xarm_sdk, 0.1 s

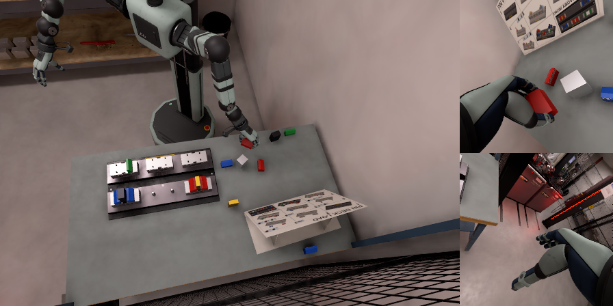R 539 -159 1178, 0 0 -100, 100 0 0, 81, tips 13 -10 103, 18 89 104, 3 90 105, -11 90 102. L 212 637 981, 1 0 -100, 18 -98 1, 51, tips 13 -9 104, 17 -72 105, 3 -73 105, -11 -66 102. Base. Camera 788 820 2129, -38 -17 -91, -56 82 8
right.set_servo_cartesian([538.7, -159.1, 1178.2, -179.9, 0.1, 90.0])
right.set_gripper_position(850)
right.move_thumb(12.5, -10.3, 103.3)
right.move_index(17.8, 89.0, 104.3)
right.move_middle(3.3, 89.6, 105.3)
right.move_ring(-10.5, 89.9, 102.2)
left.set_servo_cartesian([212.5, 636.7, 981.1, 179.7, -0.5, 10.1])
left.set_gripper_position(533)
left.move_thumb(13.0, -9.2, 104.5)
left.move_index(17.3, -72.2, 105.2)
left.move_middle(3.3, -72.5, 105.3)
left.move_ring(-10.6, -66.2, 102.4)
base.move(0.0, 0.0, 0.0)

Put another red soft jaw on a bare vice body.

right.set_servo_cartesian([538.9, -158.6, 1178.2, -179.9, 0.0, 90.0])
left.set_servo_cartesian([254.4, 601.1, 994.1, 179.6, -0.4, 3.6])
left.set_gripper_position(382)
left.move_thumb(13.1, -22.2, 103.5)
left.move_index(17.3, -64.2, 105.2)
left.move_middle(3.3, -65.6, 104.4)
left.move_ring(-10.5, -66.0, 102.3)
base.move(-0.1, -0.1, 0.0)
